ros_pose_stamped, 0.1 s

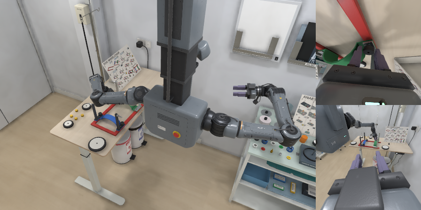R 397 -223 1305, -31 94 -14, 93 33 17, 44. L 267 712 934, 43 -25 -87, 49 87 -1, 37. Base. Camera -876 -413 2228, 64 39 -66, 51 -86 -1
right_pose: {position: {x: 0.3968, y: -0.2229, z: 1.3046}, orientation: {x: -0.391, y: -0.648, z: -0.428, w: 0.495}}
right_gripper: {position: 0.0441}
left_pose: {position: {x: 0.2670, y: 0.7122, z: 0.9338}, orientation: {x: 0.245, y: 0.935, z: -0.068, w: 0.247}}
left_gripper: {position: 0.0375}
base: {forward: 0.0000, left: 0.0000, turn_left: 0.000}

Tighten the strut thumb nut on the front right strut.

right_pose: {position: {x: 0.3962, y: -0.2236, z: 1.3043}, orientation: {x: -0.390, y: -0.648, z: -0.427, w: 0.495}}
left_pose: {position: {x: 0.2673, y: 0.7131, z: 0.9347}, orientation: {x: 0.033, y: 0.965, z: -0.009, w: 0.258}}
left_gripper: {position: 0.0370}
